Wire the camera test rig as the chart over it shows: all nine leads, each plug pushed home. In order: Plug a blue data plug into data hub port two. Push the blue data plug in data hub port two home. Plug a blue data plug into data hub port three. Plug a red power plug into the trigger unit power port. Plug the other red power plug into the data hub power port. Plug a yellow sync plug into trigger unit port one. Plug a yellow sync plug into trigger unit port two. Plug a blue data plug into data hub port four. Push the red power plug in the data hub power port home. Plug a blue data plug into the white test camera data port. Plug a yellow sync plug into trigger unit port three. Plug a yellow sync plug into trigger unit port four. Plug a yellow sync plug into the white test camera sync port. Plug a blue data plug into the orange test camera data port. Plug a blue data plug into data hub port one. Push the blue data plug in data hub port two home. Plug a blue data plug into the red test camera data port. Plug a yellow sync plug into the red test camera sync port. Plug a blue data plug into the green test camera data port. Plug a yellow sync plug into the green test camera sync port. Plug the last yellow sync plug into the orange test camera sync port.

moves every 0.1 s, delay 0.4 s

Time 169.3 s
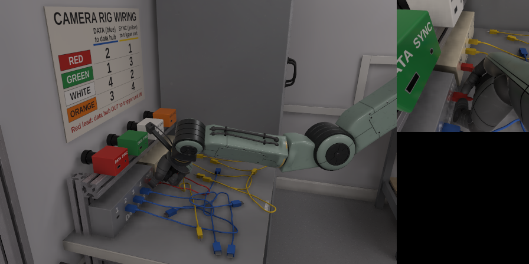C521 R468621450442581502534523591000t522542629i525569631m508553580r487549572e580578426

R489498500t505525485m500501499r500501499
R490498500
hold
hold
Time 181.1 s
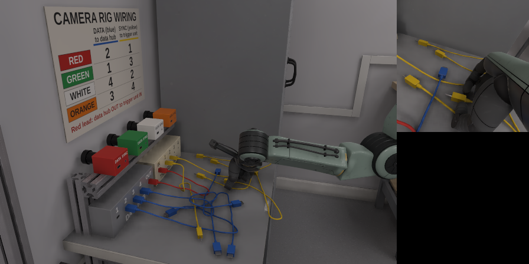C521 R526629468471594520542493591011t522535629i523578631m508553586r487549578e619587430

R497471505507487493500
R495467507511480490500
R495470508512475488500
R495475510513473486500
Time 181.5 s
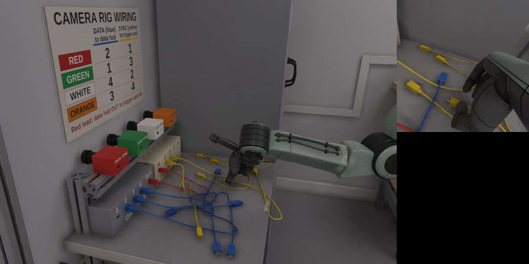C521 R526623468472594520538492592010t522536629i523578631m508553589r487548579e619587430

R495484511513472485500
R495494510512472485500
R495498510511473485500
R495499510510473484500
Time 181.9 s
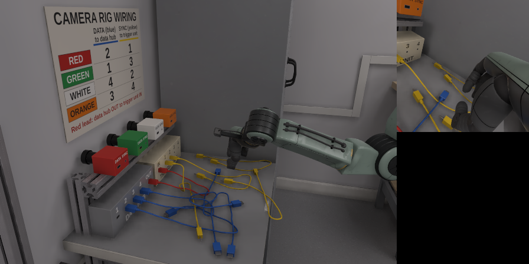C521 R524610471479594527504473596010t522536629i523578631m508553589r487548579e621588430

R494500509509473483500
R494501509508474483500
R495503510507474483500
R495504510506474483500
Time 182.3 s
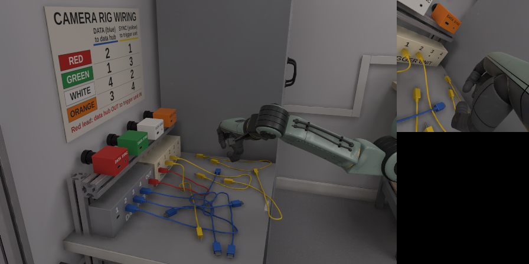C521 R522606476489592537457463582010t522536628i523578631m508553589r487548579e627590432

R495506509506476482500
R495508509505477482500
R496514507504481485500
R497521505502488491500
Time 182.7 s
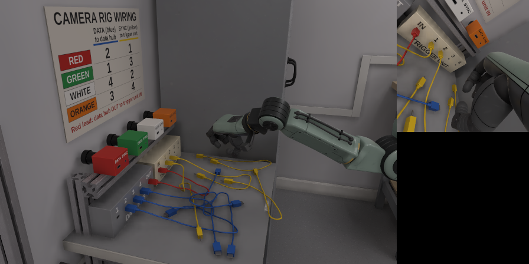C521 R520607481498589545420472552010t522536628i523578631m508553589r487548579e630591435

R499518502501494496500
R501508501
hold
hold
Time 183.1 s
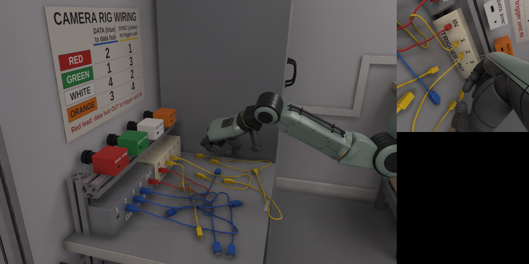C521 R518612485504585552403491523010t522536628i523578631m508553589r487548579e627590438

R499502499
R497511498498502500500
R495520497497503500500
R495523499498502501500
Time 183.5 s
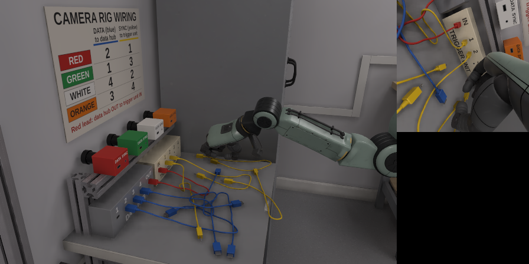C521 R519615485504585552402493520010t522536628i523578631m508553589r487548579e628590438

R496522500499501501500
R498518501
R499514500
R500508500
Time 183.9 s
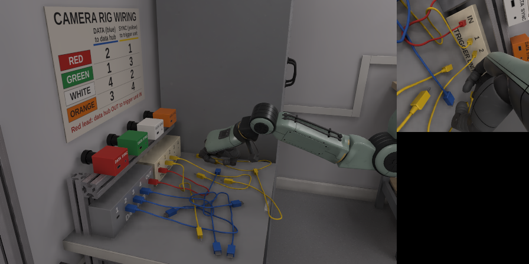C521 R517622484506586550403494522010t522536629i523578631m508553589r487548579e627590438

hold
hold
Rt500501500i500498500
Rt501504500i501495500
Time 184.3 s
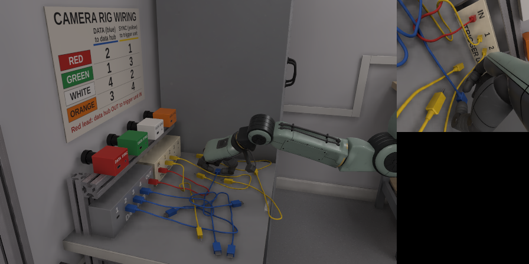C521 R516629485506587549403493523010t522536629i523578631m508553589r487548579e627590438

hold
Ri500495500
Rt500502500i500495500
Rt500499499i500498499
Rt500503498i501495497m500500498r500501498
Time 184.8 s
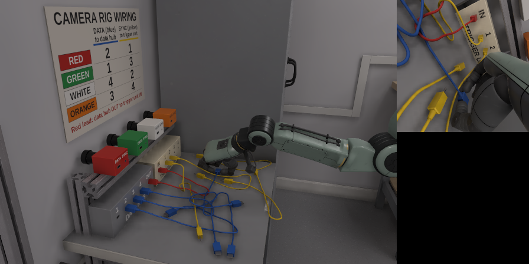C521 R516629485506587549403493523007t522537629i524575631m508553589r487548579e628590438

Rt501507496i502492495m500500496r500500496
Rt501508496
Rt501510496i502491496m500500496r500500496
Rm500500496r500500497
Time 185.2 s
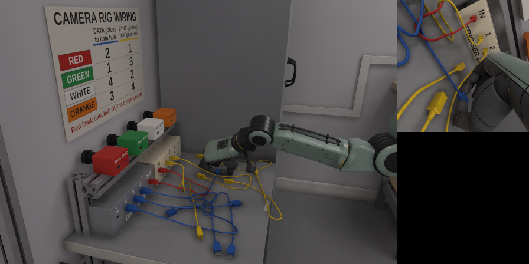C521 R516629485506587549403493523005t522538629i524571631m508553589r487548579e628590438

Ri501490496m500500496r500500497
Rm500500496r500501497
R500499500m500500496r500501497
R500494500
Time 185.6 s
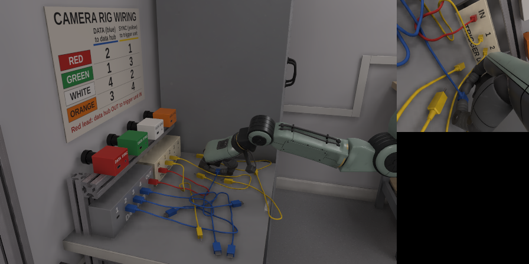C521 R516629485506587549403493523003t522539628i525570630m508553584r487548575e628590438

R500488500t501510496i502490495m500500497r500501497
R499483499500498500500
R498479498500495499500t501511496m500501498
R497479496500490499500r500502498
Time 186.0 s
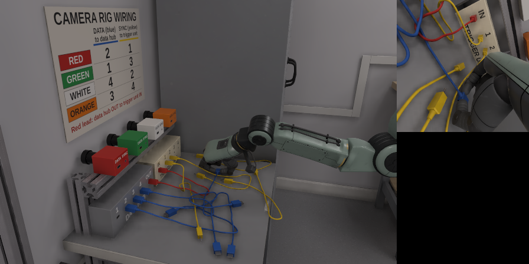C521 R516629485506587549403493523003t522539628i524570631m508553579r487549571e628590438

R495481493500485500500
R494482492500483500500
R494482493500482500500
R493482493500481500500
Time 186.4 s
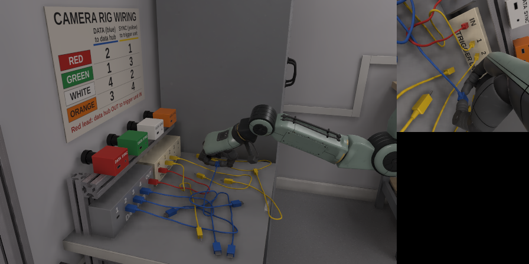C521 R515620484503587550402493517003t522539628i524570631m508553576r487550568e627590439

R492483492499481500500
R491484492499482500500
R490485491500482499500
R489485491500481500500
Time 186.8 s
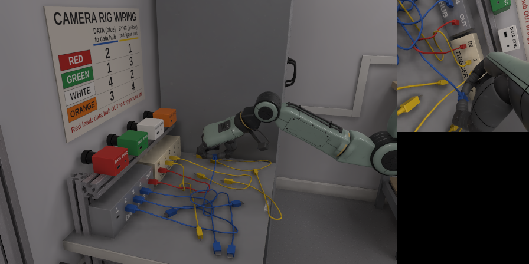C521 R512612480489587549401493490003t522540628i524570631m508554576r487552567e627590440

R489486491499481500500
R489486491499482499500
R489486491499482499500
R488486492499481500500
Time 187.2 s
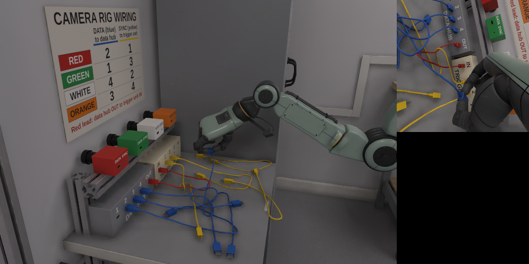C521 R507605476476586544408494462003t522540628i524570631m508554576r487552567e624589443

R488487492499481500500
R488488493499482499500
R488489495500482499500
R488490495500481500500
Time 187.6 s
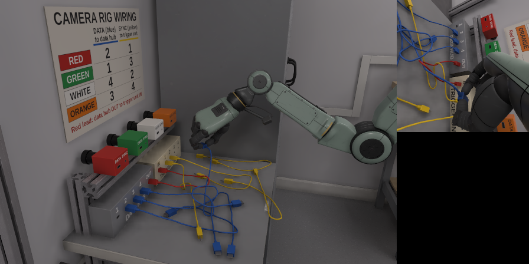C521 R502599471465587535422494437003t522540628i524570631m508554576r487552567e618585447

R487491495499481500500
R487491496499482499500
R488491496499483499500
R493495498500489500500
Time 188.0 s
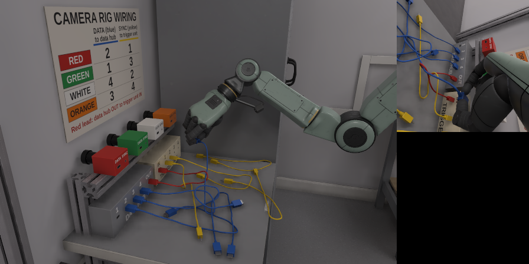C521 R496593468456587524444495417003t522540628i524570631m508554576r487552567e609579453

hold
hold
R500499500
hold
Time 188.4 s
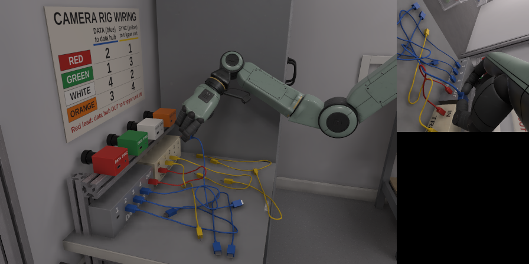C521 R490589465452587511467494406003t522540628i524570631m508554576r487552567e599571458

R498500500
R488498501499500502500
R478496503499499505500
R476495504499499506500
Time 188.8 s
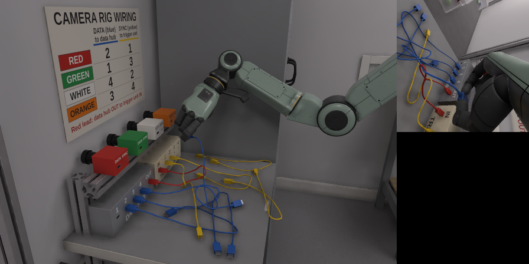C521 R490589465452587511469494405003t522540628i524570631m508554576r487552567e597570459

R478497503499500505500
R482499503500500503500
R486500503
R493500502500500501500
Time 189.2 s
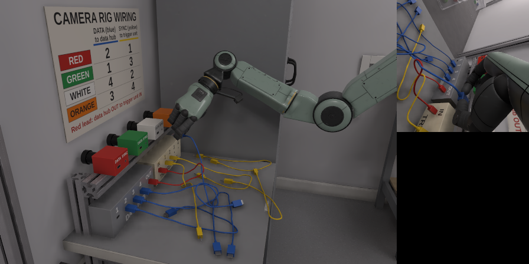C521 R483588466448585509470492405003t522540628i524570631m508554576r487552567e595567460

hold
hold
R500500500
hold
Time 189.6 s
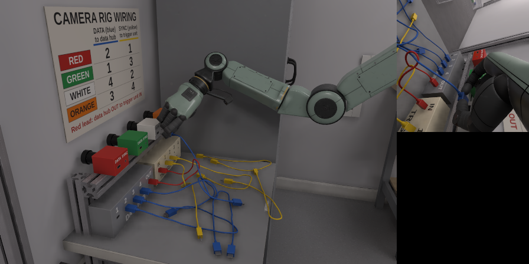C521 R476588467445583509470490405003t522540628i524570631m508554576r487552567e590562461

R498499500
R496499501
R495499501
R495499501
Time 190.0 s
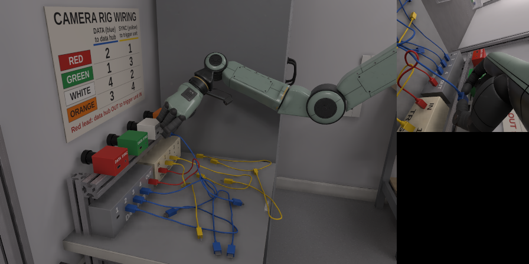C521 R476588467444583509470490405003t522540628i524570631m508554576r487552567e590562461

R495500502
R496500502
R497499502
hold
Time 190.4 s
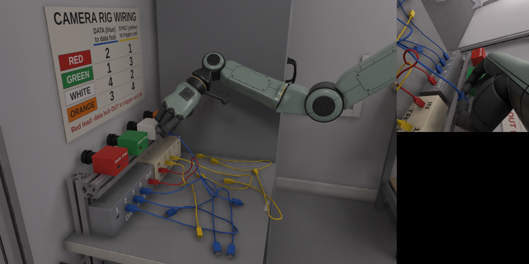C521 R474588468444583509470490405003t522540628i524570631m508554576r487552567e589560462

hold
hold
R497501502501500503500t502516492i503484491m500500501r500499501
R496501502502499505500t503524487i505477485
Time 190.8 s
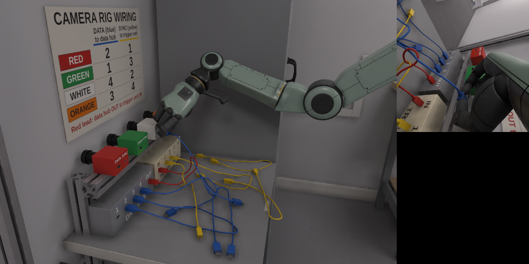C521 R473587468444583508470490405003t522540628i524570631m508554576r487552567e588559462

R494500503
R493500504t502525486i505476485m500500499
R492500504r500501500
R490500505
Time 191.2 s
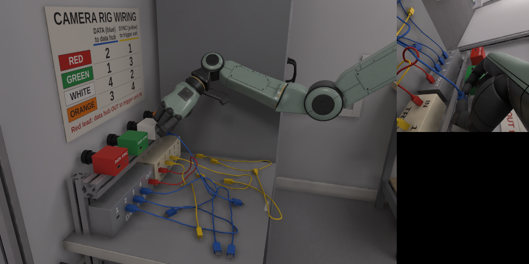C521 R473588468442581509471490405003t523540628i524570631m508554576r487551567e588560462

R489500506
R490500505
hold
hold
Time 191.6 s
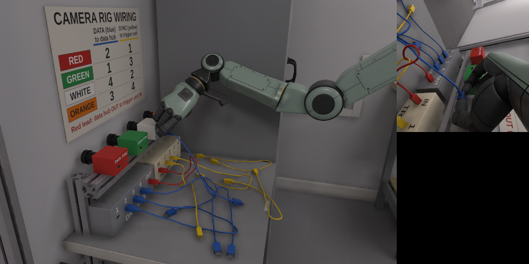C521 R472587468441580509472490405003t523540628i524570631m508554576r487552568e588559462

R495500503t501519490i503481489
R499500501t500507497i501493497
R501501500t500499500i499500500
Ri499501500
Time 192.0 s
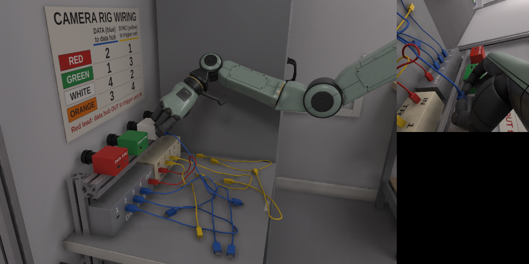C521 R471587469441580509472490404003t524540628i525570631m508554576r487552568e587558463

R501500500t500499500i499501500
R501498501t500499500i500501500
R502495501t500497500i499503499
R504491500t499494500i499507499m500499504r500498503
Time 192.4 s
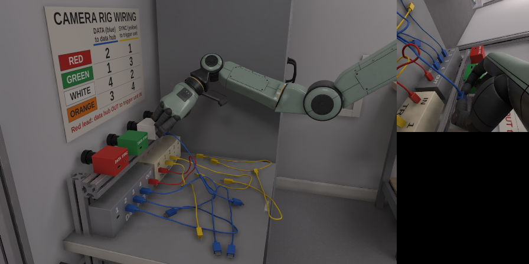C521 R471588469441580509472490405004t524539628i524571631m508554576r487552568e588559462

R510488498t499496500m500499507r500499506
R517486497498502500500t499499500i500503500m500500507r500499506
R525490495495506500500t499502500m500500507r500499507
R531495494493510500500i500499500m500500507r500498505
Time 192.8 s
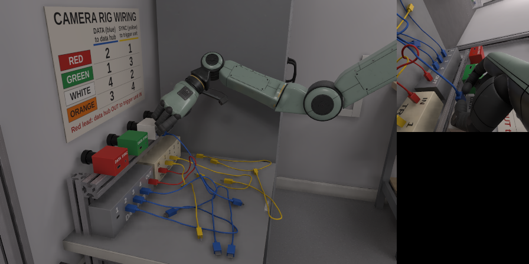C521 R472586469441580509472490405008t524537628i524573631m508554576r487552568e588560462

R535499494490515500500r500498505
R537502493487519501500
R536504494485522501500
R530504497483525501500m499500501
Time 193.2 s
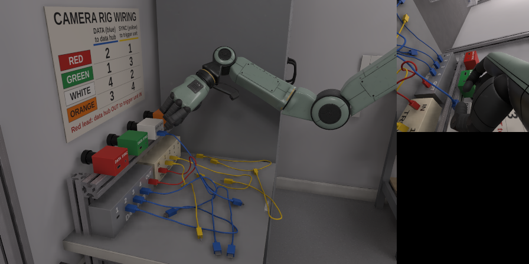C521 R481581467441580510465486407012t522534628i524578630m508553585r487550576e594565461

R522505499482527501500
R513505501482527501500
R507504503483527502500
R504504504484527502500
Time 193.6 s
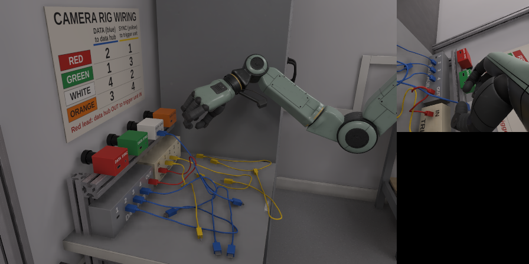C521 R497582465444582511440468427011t522535628i523578630m508553589r487548579e612581454

R503504505485526502500
R502504504486524502500
R502504503487523501500
R504503503488523501500
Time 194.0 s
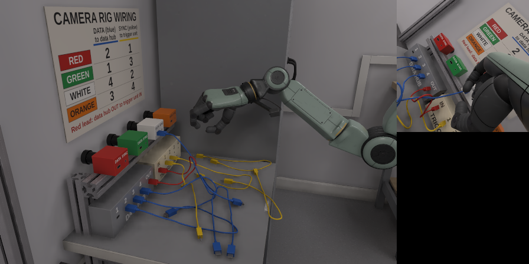C521 R502584466447584511418452469011t522535628i523578630m507553589r487548579e626589447

R505503503488523502500
R506504502488523502500
R508504502489524501500
R510504502489525501500
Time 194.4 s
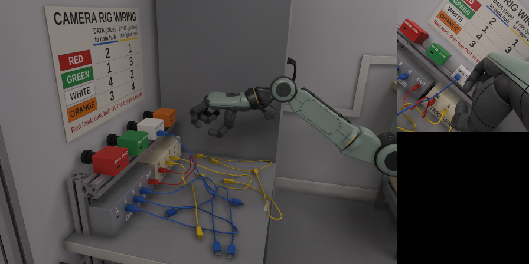C521 R503585468450586511415449511011t522535628i523578630m507553589r487548579e632591441

R512504501488526501500
R515505501486528501500
R516505501486529501500
R516505501487530501500
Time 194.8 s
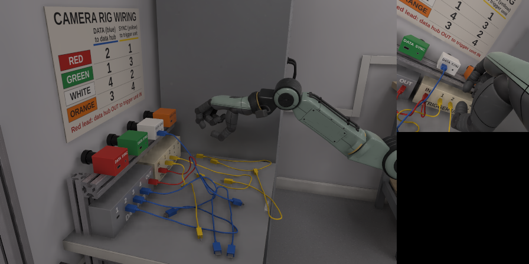C521 R507587469452587513428453550011t522535628i523578630m507553589r487548579e634592438

R517505501487530501500
R517505500487530501500
R516505500487530501500
R516505501487530501500
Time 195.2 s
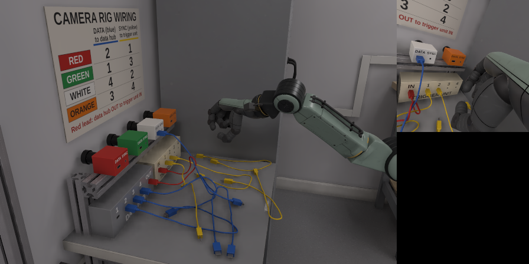C521 R514589470455588514458465584011t522535628i523578630m507553589r487548579e632592434

R514510499488527500500
R511518496490522499500
R506529493493515497500
R500540490496507495500
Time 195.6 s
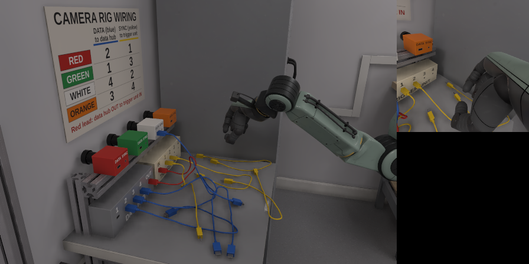C521 R522591470458590516503484599011t522535628i523578630m507553589r487548579e625589432

R498543491498502495500
R499540494499500496500
R500528497
R500511499
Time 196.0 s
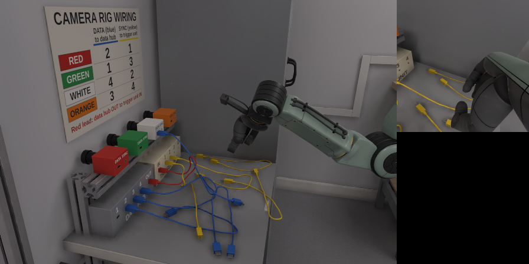C521 R526601468464592516531496595011t522535628i523578630m507553589r487548579e619587431

R500501500499500500500
hold
R500500500
R501505502499502498500
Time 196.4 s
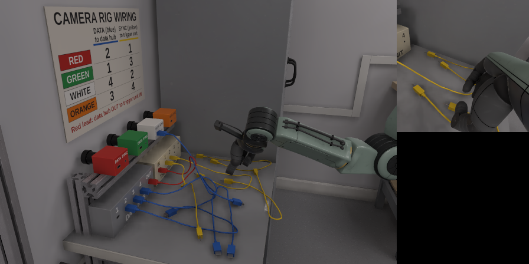C521 R526616466469594515531495595011t522535628i523578630m507553589r487548579e621588431

R501513505499506495500t501505498i501495498m500500499r500500499
R501520505499506495500t500501500i500499500m501500500r500500501
R500525502t500504499i500496499r500500499
R500523500t501510496i502491496m500500497r500501497
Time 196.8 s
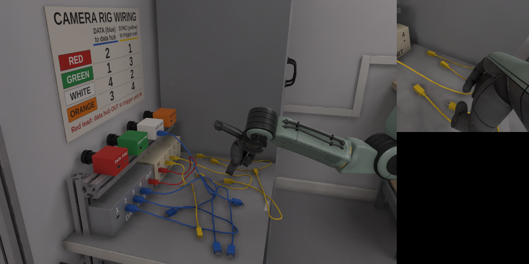C521 R526616466469594514532496595011t522535628i523578630m507553589r487548579e621588431

R501518500t500499501i500500501m500500501r500500501
R500511500t500503499i500496499m500500499r500500499
Rt499493504i499505503m500500502r500500502
Rt498492505r500500501
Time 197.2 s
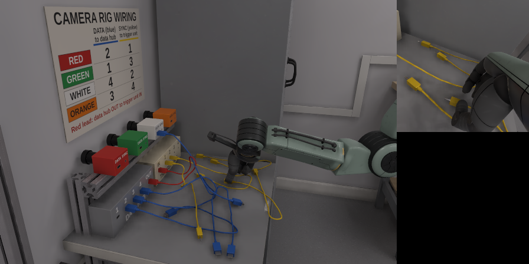C521 R526626468475596515538495593006t522538628i524575630m508553589r487548579e618586431

R501505501t498490506
Rt498490507
Rt498490507
R500502500500500501500t498490506
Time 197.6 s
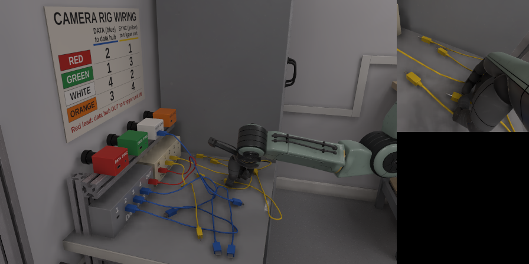C521 R526629467474595515538495593000t523544624i524572629m508552589r487549579e618587431

R500497499501501503500t498489506
R500496499502501504500t499492505
R499496499t500501501
R500500498t501506498
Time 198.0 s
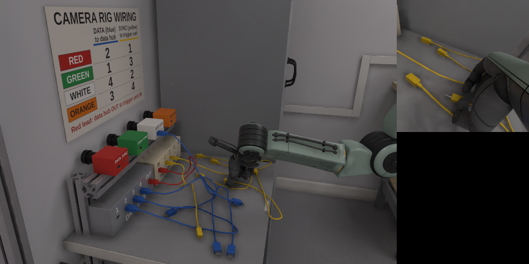C521 R526628468474595515538496593004t523540626i524575630m508553589r487548580e619587431

R500504499
R500507500t501504497
R500508500
R500506500
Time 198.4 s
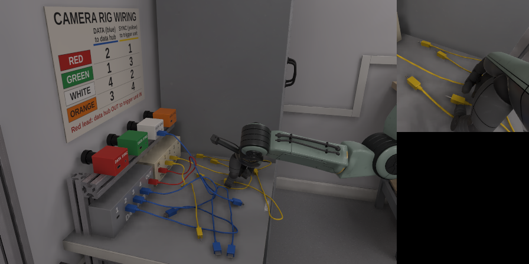C521 R526627467470594517539496592013t521532632i524575630m508553589r487548580e620588431

hold
hold
Ri500498500
Rt500503500i500495500
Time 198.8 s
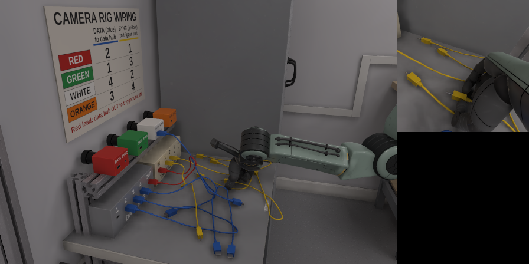C521 R526630467470594517539496592007t522537629i524575630m508553589r487548580e621588431

hold
Rt500504500i500495500
Rt500503500i501495500
Rt500503500i501495500
Rt500500499i500498499
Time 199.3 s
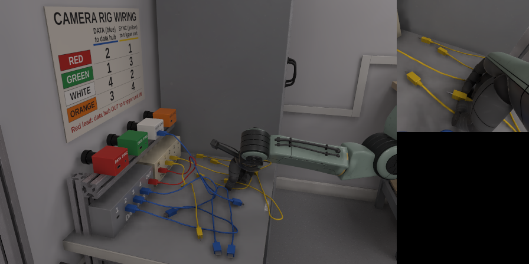C521 R526630467470594517539496592006t522538628i524573630m508552589r487548580e621588431

Rt501504497i501495496m500500497r500500497
Rt501508495i501492494m500500496r500500496
Rt501509496
Rt501510497i502491496m500500496r500500496
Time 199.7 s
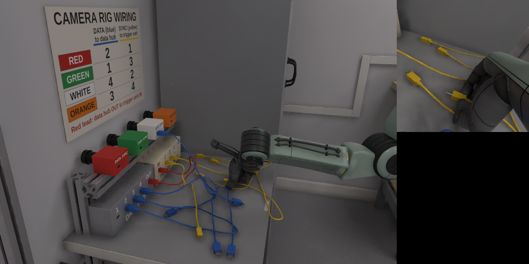C521 R526630467470594517539496592001t522541629i525568631m508553589r487548580e621588431

Rm500500496
Rm500500496r500500497
Rt501509496m500500496r500501497
hold
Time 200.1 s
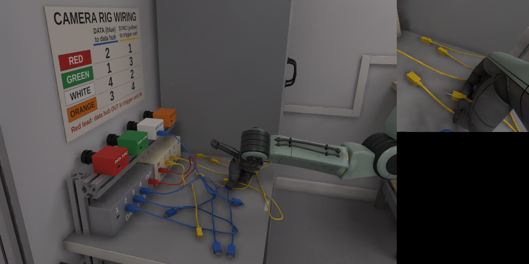C521 R526630467470594517539496592000t522541628i525567630m508553586r487548576e621588431

R501499500m500500496r500501497
R501494500
R500488501m500501497r500501497
R498484505
